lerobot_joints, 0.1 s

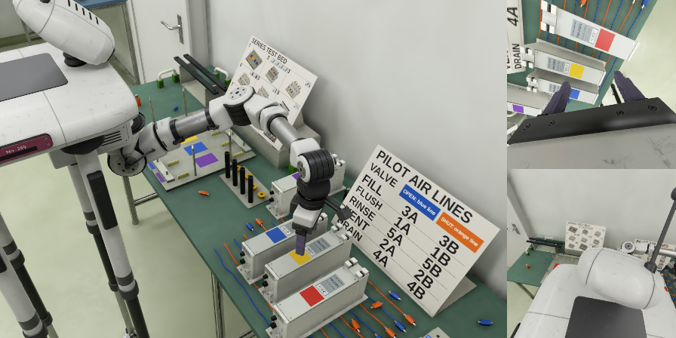R joints 20 112 88 80 68 96 -44, 497 -504 263, -1 0 -100, -85 -53 0, 80. Torso joints 670. Base. Camera -15 -1045 1082, 42 64 -64, 84 -55 1
{"j1.pos": 20.4, "j2.pos": 111.9, "j3.pos": 87.5, "j4.pos": 80.1, "j5.pos": 68.4, "j6.pos": 96.1, "j7.pos": -44.2, "grip.pos": 73, "t1.pos": 670.4, "forward.pos": 0.0, "left.pos": 0.0, "turn_left.pos": 0.0}

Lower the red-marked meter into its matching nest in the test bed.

{"j1.pos": 23.9, "j2.pos": 111.2, "j3.pos": 92.0, "j4.pos": 75.1, "j5.pos": 69.1, "j6.pos": 93.5, "j7.pos": -62.8, "grip.pos": 73, "t1.pos": 670.3, "forward.pos": -0.2, "left.pos": 0.2, "turn_left.pos": 0.0}
